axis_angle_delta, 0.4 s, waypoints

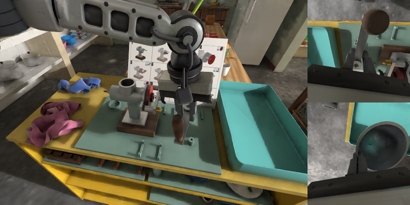R 393 -409 235, 6 2 -100, 90 43 6, 2. L 398 -23 186, 0 -17 -98, 21 96 -17, 21. Base. Camera 122 15 470, 73 13 -67, 18 -98 0

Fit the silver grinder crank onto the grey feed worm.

right position: 0.0 0.1 0.1; rotation: 0.22 -0.98 0.04 0.3; gripper: 0.0
left position: -2.1 12.9 6.9; rotation: -0.64 -0.21 -0.73 24.8; gripper: 0.0
base: 0.0 0.0 0.0
